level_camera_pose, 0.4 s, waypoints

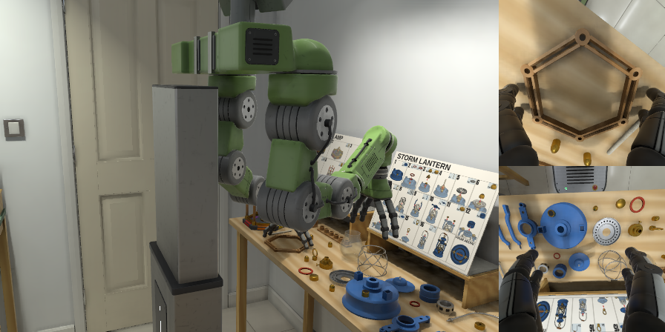R 374 416 1174, 0 100 0, -39 0 92, 126, tips 18 -74 147, 18 74 147, -18 74 147, -18 -74 147. L 160 621 1549, 0 100 -1, -81 1 59, 126, tips 18 95 132, 18 -95 134, -18 -96 133, -18 95 134. Base. Camera 1431, 0 20 98, 100 -2 0
R593604544500600500461500592126t500500500i500500500m500500500r500500500 L540655637500600499419501559126t500500500i500500500m500500500r500500500 B500500500

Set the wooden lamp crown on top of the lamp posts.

R593604543500600500461500592126 L540657637500600500419501559126t500501499i500499498m500499499r500501498
